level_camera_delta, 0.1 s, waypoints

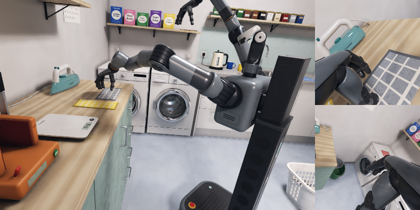R 166 -79 1280, 0 100 0, -71 0 71, 96, tips 17 -13 122, 29 106 123, 6 107 125, -18 107 121. L -287 339 1104, 0 100 5, 93 2 -36, 48, tips 17 -14 124, 26 -78 124, 6 -79 124, -15 -79 121. Camera 1282, 3 36 93, 100 -9 0

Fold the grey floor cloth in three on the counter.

R500500500 L497504510500471501494t500492499i500504500m500503500r500500500
